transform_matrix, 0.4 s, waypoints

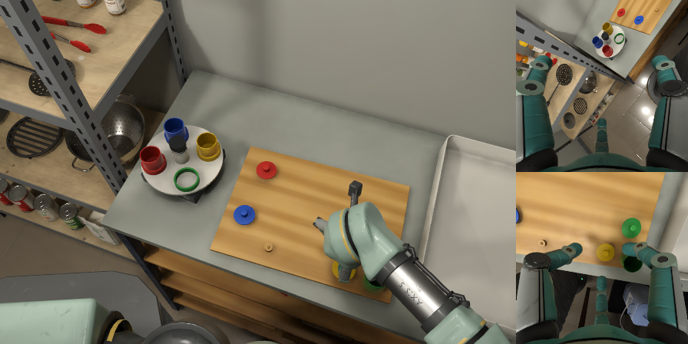R 286 -470 968, 30 -9 -95, -64 -75 -13, 66, tips 0 -41 147, 36 21 147, -36 20 146. L 372 133 1263, 46 -51 -73, -80 -60 -8, 142, tips 0 82 147, 71 -41 147, -71 -41 147. Base. Camera -30 -308 1784, 52 0 -86, -5 -100 -3
right matrix: 0.705 -0.644 0.299 0.286 -0.649 -0.755 -0.094 -0.470 0.286 -0.128 -0.950 0.968; gripper: 0.066; thumb: 0.000 -0.041 0.147; index: 0.036 0.021 0.147; middle: -0.036 0.020 0.146
left matrix: 0.398 -0.796 0.456 0.372 -0.620 -0.600 -0.506 0.133 0.676 -0.082 -0.732 1.263; gripper: 0.142; thumb: 0.000 0.082 0.147; index: 0.071 -0.041 0.147; middle: -0.071 -0.041 0.147
base: 0.000 0.000 0.000

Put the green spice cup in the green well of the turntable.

right matrix: 0.597 -0.694 0.404 0.241 -0.714 -0.688 -0.127 -0.539 0.366 -0.212 -0.906 0.937; thumb: 0.000 -0.040 0.146; index: 0.036 0.020 0.147; middle: -0.036 0.021 0.146
left matrix: 0.398 -0.795 0.457 0.372 -0.619 -0.601 -0.505 0.134 0.676 -0.082 -0.732 1.263
